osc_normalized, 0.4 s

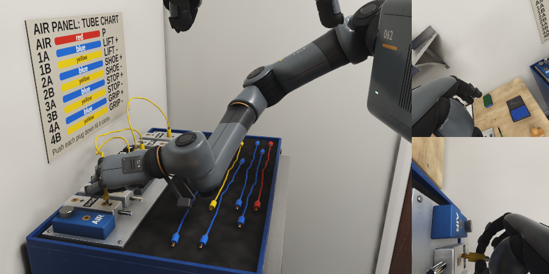R 687 -51 68, 58 -52 -63, 80 51 31, 0, tips 17 33 108, 25 56 109, 6 45 64, -13 42 58. L 422 332 441, 0 0 -100, -100 0 0, 96, tips 17 13 122, 29 -106 123, 6 -107 125, -18 -107 121. Base. Camera 460 652 453, 1 -94 -35, -100 -1 0

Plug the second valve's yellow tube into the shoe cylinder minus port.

[0.005, -0.010, -0.006, 0.000, -0.007, 0.000, 1.00, 0.000, 0.000, 0.000, 0.000, 0.000, 0.000, 0.000, 0.000, 0.007, 0.000, 0.000, 0.000, 0.000, 0.000, 0.000, 0.000, 0.000, 0.000, -1.00, 0.000, 0.000, 0.000, 0.000, 0.000, 0.000, 0.000, 0.000, 0.000, 0.000, 0.000, 0.000, 0.000, 0.000, 0.000]
